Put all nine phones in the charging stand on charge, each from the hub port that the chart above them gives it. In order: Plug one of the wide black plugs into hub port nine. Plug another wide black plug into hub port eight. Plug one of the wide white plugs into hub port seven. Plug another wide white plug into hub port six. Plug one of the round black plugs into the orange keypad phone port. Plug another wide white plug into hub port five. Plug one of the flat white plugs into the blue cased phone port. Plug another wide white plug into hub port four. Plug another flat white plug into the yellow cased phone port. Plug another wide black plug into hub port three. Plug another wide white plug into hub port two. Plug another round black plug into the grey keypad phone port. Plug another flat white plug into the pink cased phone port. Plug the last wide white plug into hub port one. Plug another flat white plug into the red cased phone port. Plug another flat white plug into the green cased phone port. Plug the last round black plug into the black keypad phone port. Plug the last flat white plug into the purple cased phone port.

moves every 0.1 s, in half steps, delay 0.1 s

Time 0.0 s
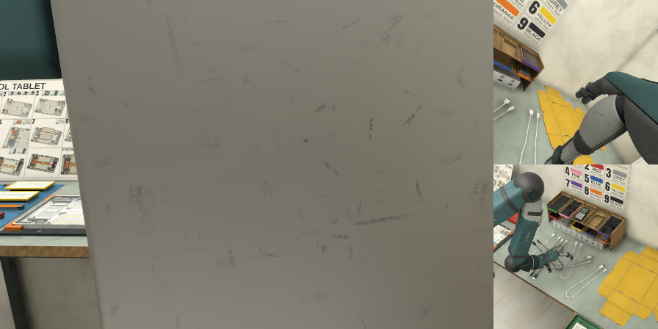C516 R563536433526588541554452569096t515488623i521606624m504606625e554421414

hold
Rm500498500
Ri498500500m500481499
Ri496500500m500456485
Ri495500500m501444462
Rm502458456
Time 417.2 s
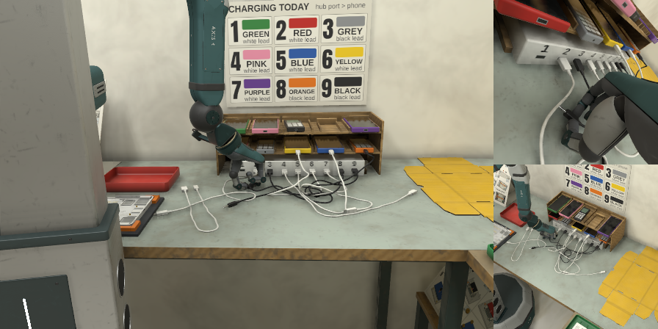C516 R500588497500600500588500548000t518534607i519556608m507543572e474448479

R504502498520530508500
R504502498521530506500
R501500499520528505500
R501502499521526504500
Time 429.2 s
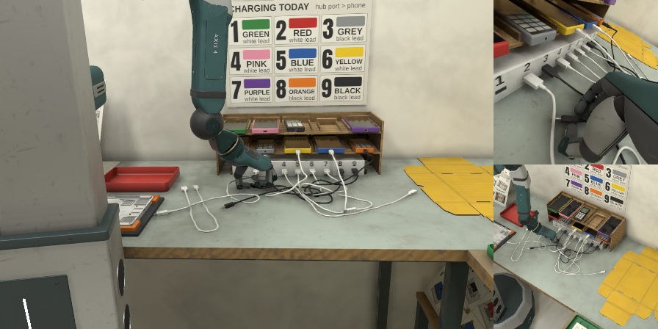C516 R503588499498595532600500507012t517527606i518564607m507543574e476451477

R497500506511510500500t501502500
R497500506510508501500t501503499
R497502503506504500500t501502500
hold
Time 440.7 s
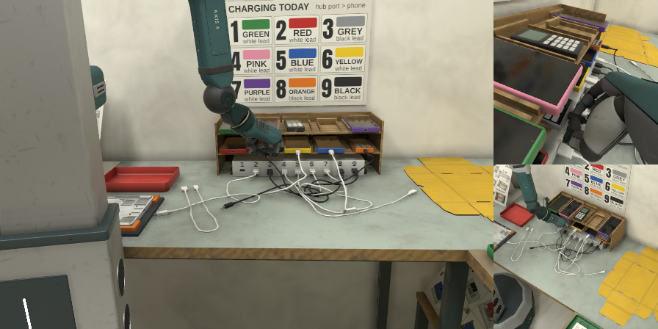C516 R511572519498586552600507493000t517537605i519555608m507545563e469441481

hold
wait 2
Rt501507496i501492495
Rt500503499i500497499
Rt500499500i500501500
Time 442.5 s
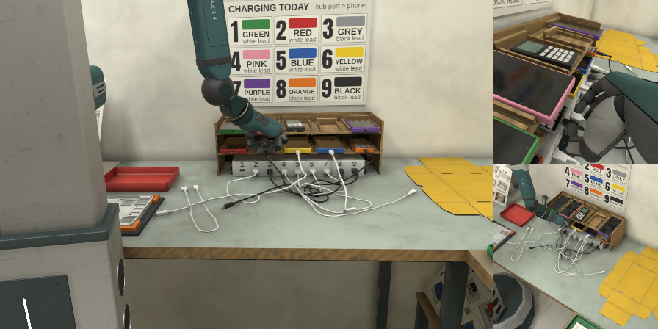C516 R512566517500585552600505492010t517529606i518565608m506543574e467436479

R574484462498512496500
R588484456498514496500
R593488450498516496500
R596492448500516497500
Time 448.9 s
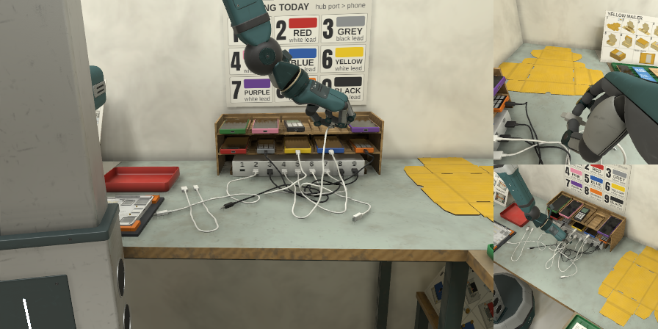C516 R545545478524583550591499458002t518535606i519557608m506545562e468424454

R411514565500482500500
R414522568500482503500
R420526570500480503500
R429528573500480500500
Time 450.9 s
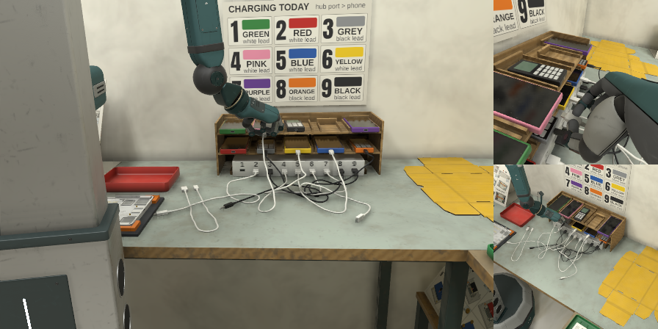C516 R511557513506583555599500490002t518534606i519557608m506545562e464429475

R503496508489490500500
R503496508489490500500
R502498507492492500500
R500500506496494499500
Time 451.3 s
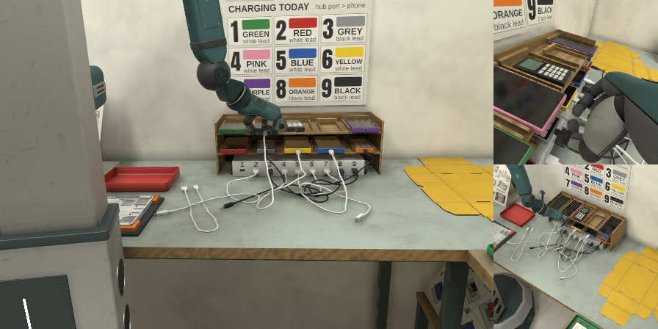C516 R511557514503586550600500495002t518534606i519557608m506545562e462428475

hold
R500500500500500500500
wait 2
R500498500
R499498501499498499500
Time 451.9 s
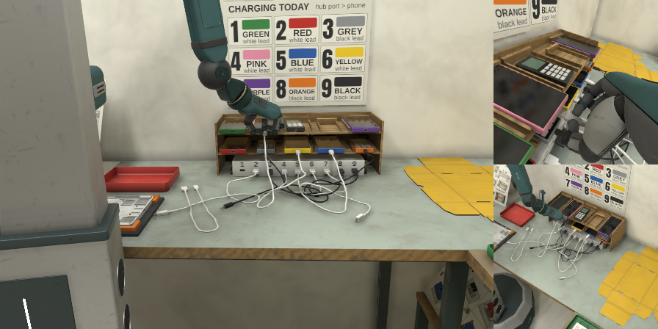C516 R511557515502587548600499497002t518534606i519557608m506545562e462428476

R499498504
R500500506
R502500507500498500500
R500500508
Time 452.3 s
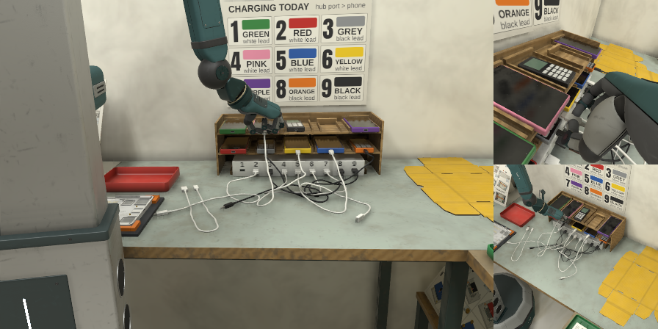C516 R511557516502588548600499499002t518534606i519557608m506545562e462427476

R502500510
R502500510500498500500
Rt502512495i502488493
Rt503514493i503487491
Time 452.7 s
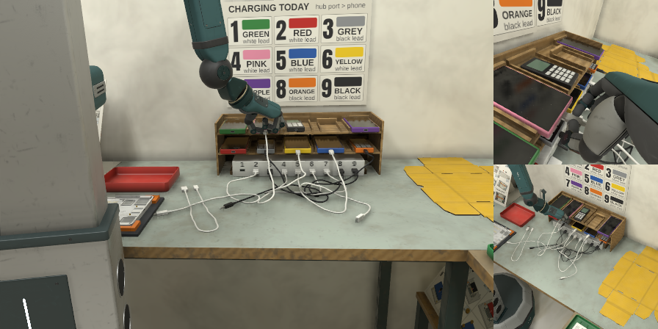C516 R512557517501588548600499500002t518534606i519557608m506545562e462428476

Rt503515492i502485490
Rt504517491i502483488
Rt504519489i504481487
Rt504520488i504481486
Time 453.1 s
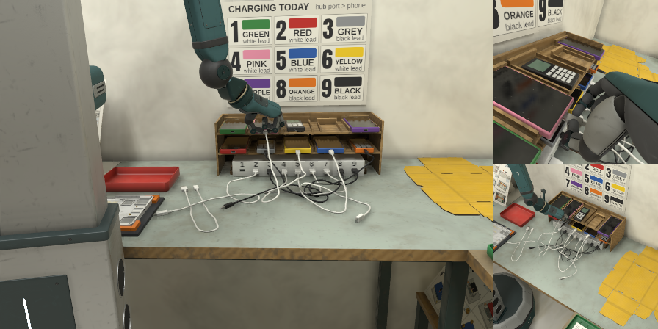C516 R511556518501588548600499500002t518535607i518557608m506545562e462428477

hold
hold
R500502506
R500502508
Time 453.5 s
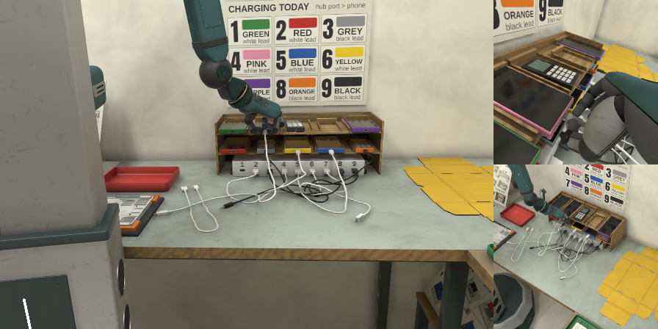C516 R511557518501588548600499500002t518535607i519557608m506545562e462428477

R500500511500498500500
R502500513
hold
hold
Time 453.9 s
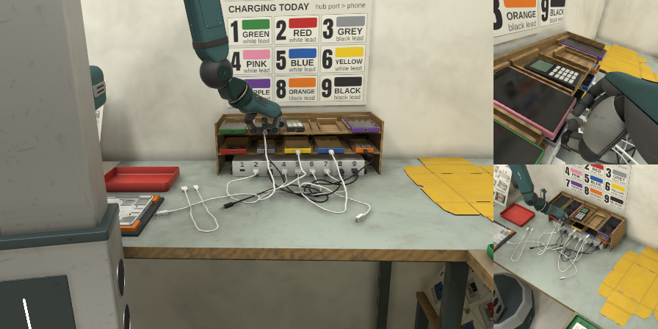C516 R511557519501588548600499500002t518535607i518557608m506545562e462428477

R502500504
R500500500
hold
hold
hold
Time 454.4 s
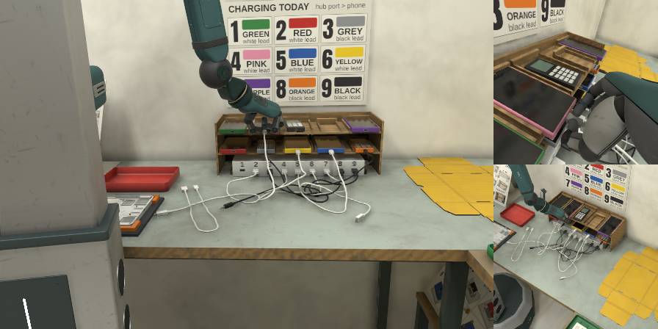C516 R511557519501588548600499500002t519535607i518557608m506545562e461428477

R499500501
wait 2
Rt502517490i504483488
Rt501508497i502492496
Rt500499500i500501500
Rt500497500i500503500
Rt500495500i499505500
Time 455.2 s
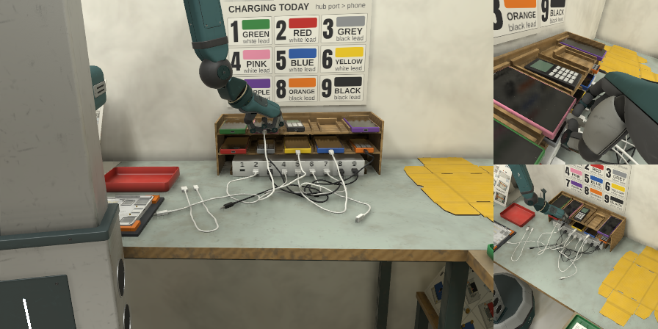C516 R511556519501588548600499500002t519535607i519557609m506545562e461428477

Rt499492500i498508499m500499504
Rt499496500i499507499m500498507
Rt499499500i499503500m500499508
Rm500499507
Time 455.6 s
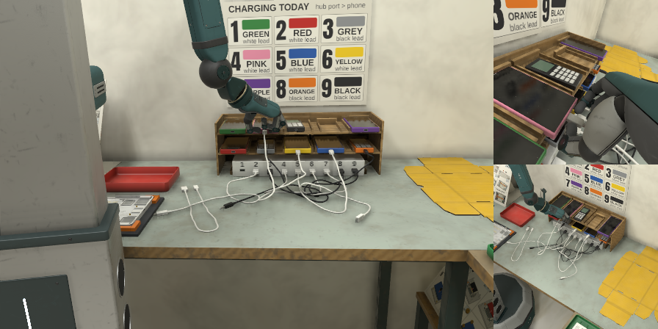C516 R511557519501588548600499501012t518528607i517565608m506544566e461428477

R501492496i500499500m500500505
R503482494500502500500
R501472490
R500470489500502500500
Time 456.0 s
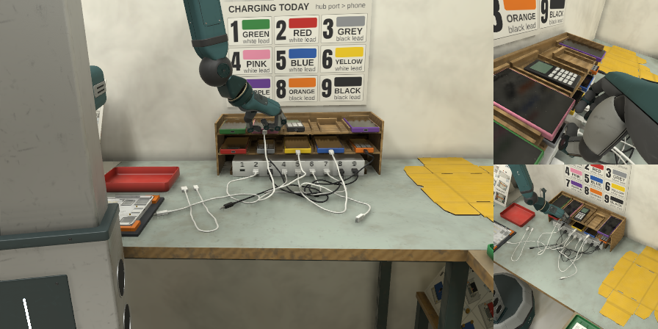C516 R511555518501588548600499500011t517529607i517565608m506543573e461426476

R500478494
R500492497m500500501
hold
hold
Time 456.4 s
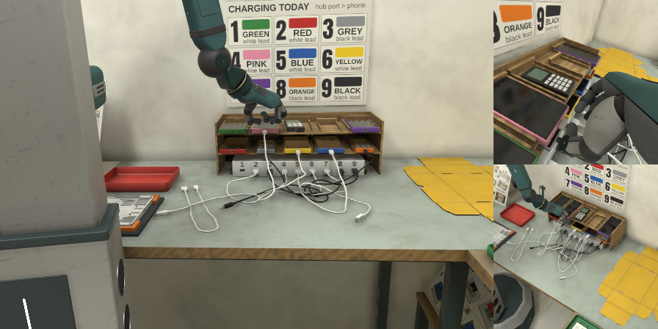C516 R511550517502588548600499499010t517529607i517565608m506543574e458423474

hold
R499492501e500492500
R499480501e500478500
R500464500e500464500
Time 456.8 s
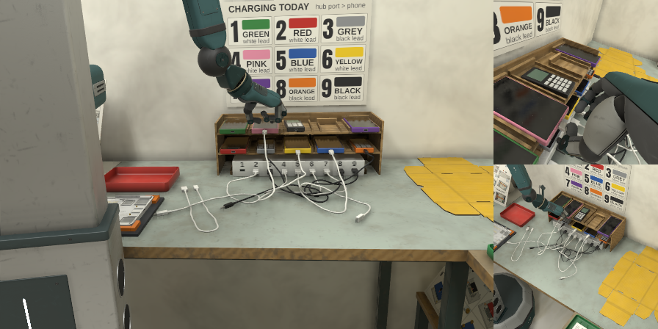C516 R511549517501588548600499499010t517529607i517565608m506543574e458422474

R500452500e497454497
R500446500e493450496
R500454500e497456497
R500460500e500460500
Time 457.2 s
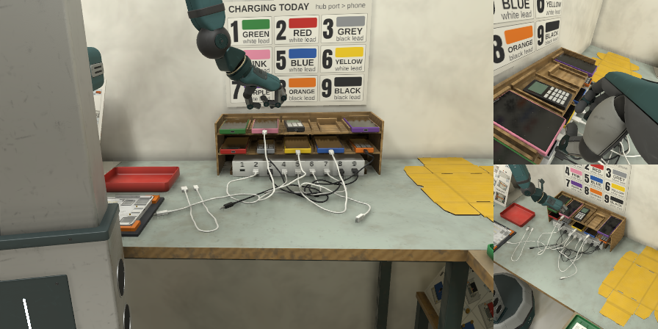C516 R511539517502588548600499499010t517529607i517565608m506543574e457413473

R500460500e500460500
R500460500e500460500
R500466500e503464503
R500478500e509476505
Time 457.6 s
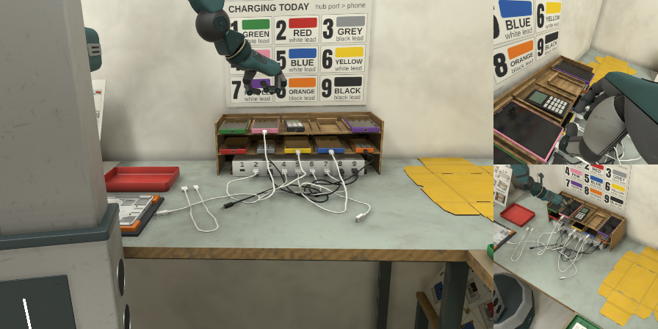C516 R511530517501588548600499499010t517529607i517565608m506543574e457404473

hold
hold
hold
hold
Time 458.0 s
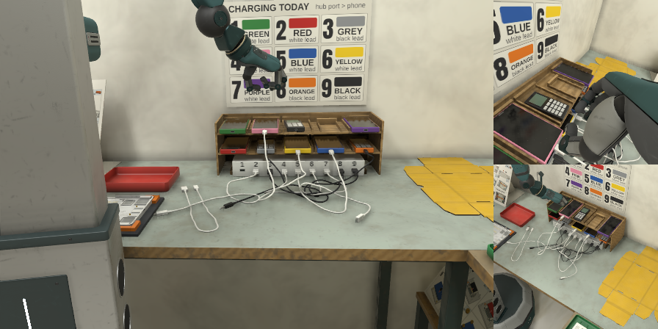C516 R511529517501588548600499499010t517529607i517565608m506543574e458401474

hold
R481514491t500502499i500498499
R460530479499498501500t500508497i501493497m500500498
R441544469t500503499i500497499m500501500
